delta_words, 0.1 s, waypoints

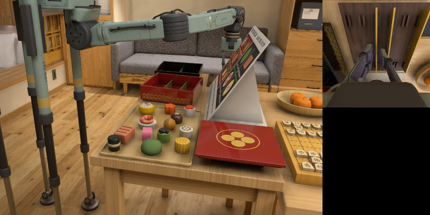R 310 323 1286, -1 100 0, 98 1 -21, 20. Base. Camera 1133, 1 37 93, 100 -2 0

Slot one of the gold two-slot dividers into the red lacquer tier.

R down 12 near 1 tipright 1 B500500500
